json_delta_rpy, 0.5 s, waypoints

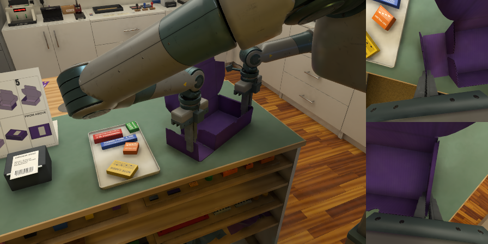R 530 -121 25, 0 0 -100, 25 -97 0, 9. L 456 201 53, 0 -1 -100, 25 -97 1, 2. Base. Camera -184 626 662, 71 -44 -55, -54 -84 -3

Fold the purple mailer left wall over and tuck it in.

{"right": {"position": {"x": -0.2, "y": -0.2, "z": -4.4}, "rotation": {"roll": 0.0, "pitch": -0.2, "yaw": -0.1}, "grip": 0.00}, "left": {"position": {"x": 0.7, "y": -1.7, "z": 16.7}, "rotation": {"roll": 0.2, "pitch": 0.1, "yaw": 0.0}, "grip": 0.00}, "base": {"forward": 0.2, "left": -0.2, "turn_left": 0.0}}
